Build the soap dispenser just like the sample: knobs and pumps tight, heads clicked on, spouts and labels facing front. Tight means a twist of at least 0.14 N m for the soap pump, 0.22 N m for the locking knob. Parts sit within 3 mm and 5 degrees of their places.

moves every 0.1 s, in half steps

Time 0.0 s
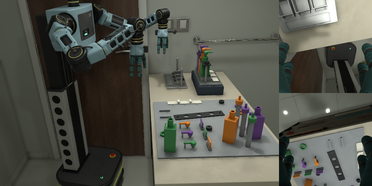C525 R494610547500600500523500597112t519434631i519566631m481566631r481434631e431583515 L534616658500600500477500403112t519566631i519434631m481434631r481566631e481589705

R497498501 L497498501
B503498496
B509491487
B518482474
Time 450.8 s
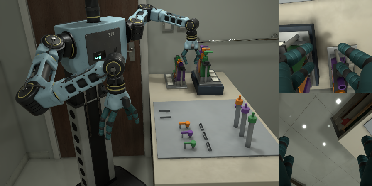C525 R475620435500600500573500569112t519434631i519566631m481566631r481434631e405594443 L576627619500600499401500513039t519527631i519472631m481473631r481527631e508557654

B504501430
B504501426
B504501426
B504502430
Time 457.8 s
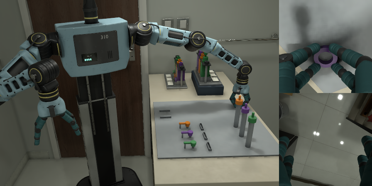C525 R426620428500600500594500535112t519434631i519566631m481566631r481434631e365594462 L634676568500600500415500553013t519513630i519484631m481484630r481518631e567583572

Lt500497499
hold
L497496501
L497486501
L497476503i500509497
L497460503
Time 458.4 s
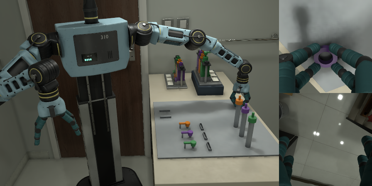C525 R427620428500600500594500535112t519434631i519566631m481566631r481434631e365594462 L634674568500600500415500553013t519513630i519484631m481484630r481518631e567582573

L496448500
L489430500t500498499
L479420498
L462414493
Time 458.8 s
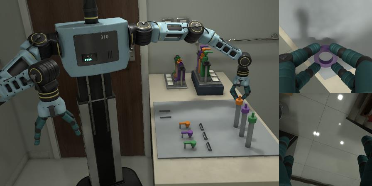C525 R427620428500600500594500535112t519434631i519566631m481566631r481434631e365594462 L632663568500600500415500553013t519513630i519484631m481484630r481518631e566574582

L442414488
L425418483
L413422480500498500500
L406428478m500506499e453454570
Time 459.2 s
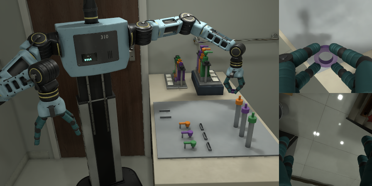C525 R426620428500600500594500535112t519434631i519566631m481566631r481434631e365594462 L622651565501600500415501553013t519513630i519484631m481484630r481518631e559566599

L405430475
L404430477
L405432479r500490496
L409438481
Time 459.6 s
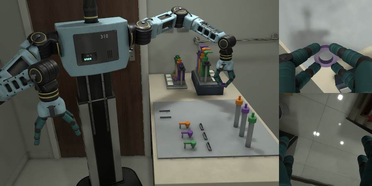C525 R426620428500600500594500535112t519434631i519566631m481566631r481434631e365593462 L605638561502600500415502552013t519513630i519484631m481484631r481518631e551559609

L417444482t500498500
L429452483m500506498
L441460485
L453468488499498504500
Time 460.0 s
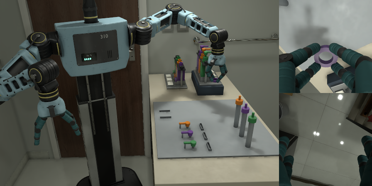C525 R426620428500600500594500535112t519434631i519566631m481566631r481434631e365593462 L595630558502600500415501552013t519513630i519484631m481484630r481518631e545555614

L464476492
L477486497
hold
hold
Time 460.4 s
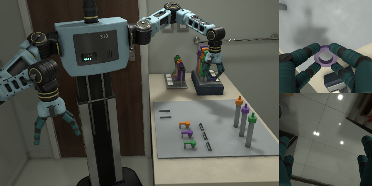C525 R426620428500600500594500535112t519434631i519566631m481566631r481434631e365593462 L590627557500600499414501551013t519513630i519484631m481484630r481518631e543554615

L497498501
hold
L497498501
B500500503
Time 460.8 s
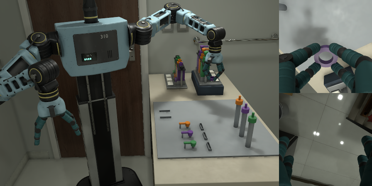C525 R426620428500600500594500535112t519434631i519566631m481566631r481434631e365593462 L590627557500600499414500551013t519513630i519484631m481484630r481518631e543554615

B499500513
B498499528
B497499543
B497498555
